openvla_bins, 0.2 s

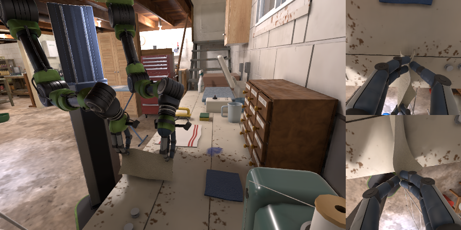R -185 139 685, 9 96 27, -29 29 -91, 0, tips 0 -14 146, 12 1 147, -12 0 146. L -15 143 645, 6 95 32, -28 32 -90, 0, tips 0 22 143, 12 6 144, -12 5 144. Camera 1278, -5 -95 -31

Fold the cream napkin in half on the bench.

121 124 124 128 129 126 0 128 128 128 128 128 128 128 128 128 121 124 125 128 127 128 0 128 128 128 128 128 128 128 128 128
